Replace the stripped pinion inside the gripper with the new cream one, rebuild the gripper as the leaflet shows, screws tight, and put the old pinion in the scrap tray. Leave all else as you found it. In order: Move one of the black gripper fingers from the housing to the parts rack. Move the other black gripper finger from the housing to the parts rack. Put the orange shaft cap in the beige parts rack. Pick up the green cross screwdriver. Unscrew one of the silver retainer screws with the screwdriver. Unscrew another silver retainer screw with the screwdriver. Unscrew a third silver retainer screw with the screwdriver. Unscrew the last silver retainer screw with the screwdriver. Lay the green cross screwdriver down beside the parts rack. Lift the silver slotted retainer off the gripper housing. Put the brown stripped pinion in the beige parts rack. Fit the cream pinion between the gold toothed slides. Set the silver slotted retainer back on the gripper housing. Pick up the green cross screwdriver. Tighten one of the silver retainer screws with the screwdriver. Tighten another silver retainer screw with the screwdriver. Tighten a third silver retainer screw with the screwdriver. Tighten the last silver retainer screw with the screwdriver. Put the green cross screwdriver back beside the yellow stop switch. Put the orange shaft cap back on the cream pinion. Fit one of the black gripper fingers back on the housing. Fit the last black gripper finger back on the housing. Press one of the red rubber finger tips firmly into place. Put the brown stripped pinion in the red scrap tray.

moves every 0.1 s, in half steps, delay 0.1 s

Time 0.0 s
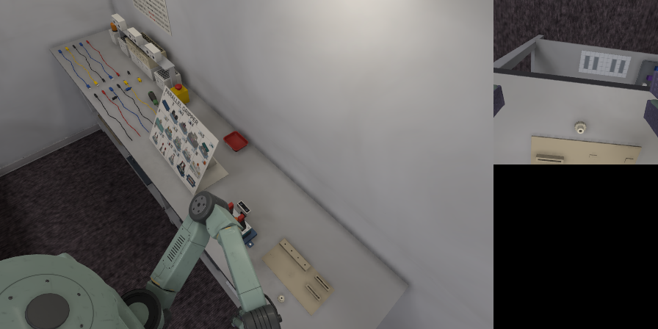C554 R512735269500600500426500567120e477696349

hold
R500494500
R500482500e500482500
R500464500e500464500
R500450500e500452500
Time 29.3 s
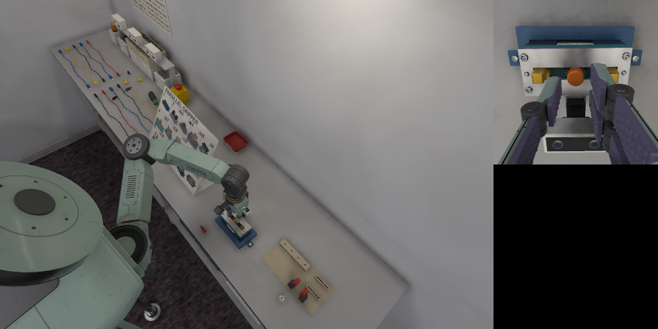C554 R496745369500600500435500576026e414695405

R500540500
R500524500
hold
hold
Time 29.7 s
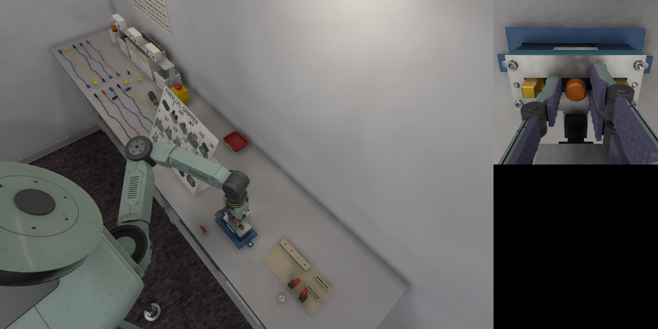C554 R497753369500600500434500576026e414699406

R500500500500500500474
hold
hold
hold
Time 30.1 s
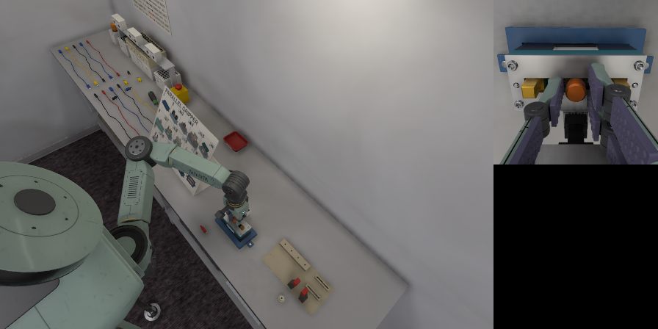C554 R497753369500600500434500576019e414699406

hold
hold
hold
hold
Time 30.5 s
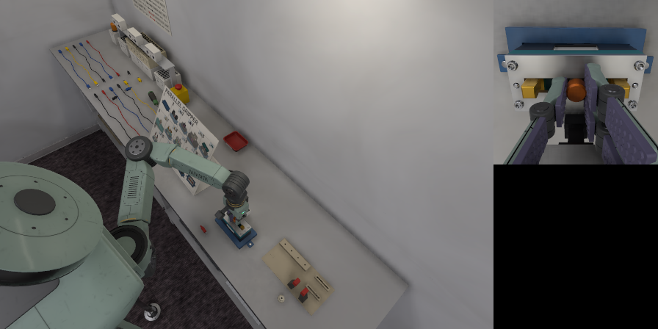C554 R497753369500600500434500576015e414699406

hold
hold
R500498500505500494500
R500498500509500487500
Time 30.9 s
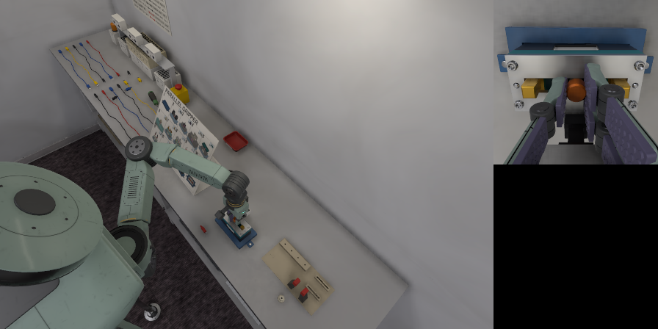C554 R497753369500600500434500576015e414699406

R498496499513500485500
R498496499512500487500
R498498499511500488500
R498498499510500490500
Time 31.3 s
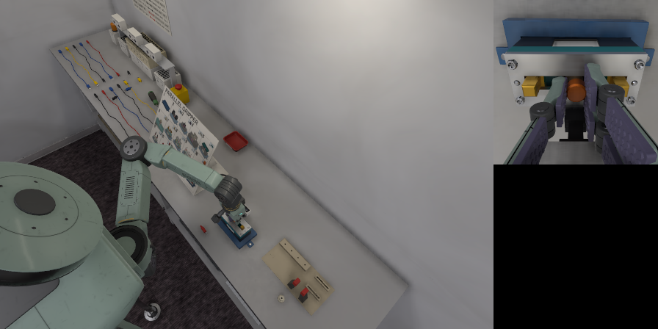C554 R496752369510599509434500576015e410698405

R498498499506500492500
hold
hold
R500476500
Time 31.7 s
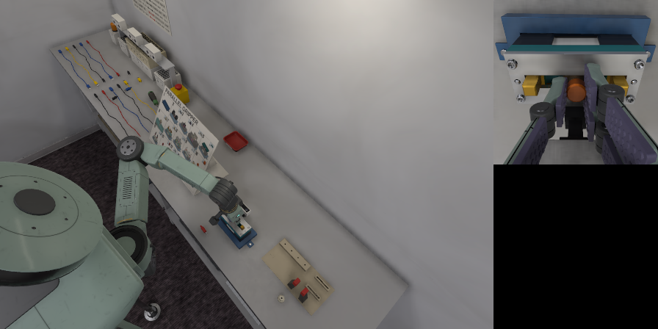C554 R496752369515598512434500576015e408698405

R500452500
R502440501
R503442500499496502500
R510448493499488502500
